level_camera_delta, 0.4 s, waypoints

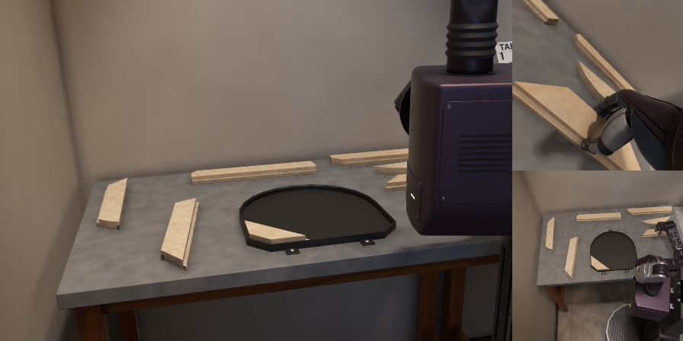R 431 502 1399, 0 100 -1, -16 1 99, 43, tips 13 12 105, 17 68 105, 4 68 105, -11 69 102, -23 63 92. Base. Camera 527, -2 32 95, 100 5 0

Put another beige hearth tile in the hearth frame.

R500487500500500500485t503537488i500479495m501488497r500495499l500500500
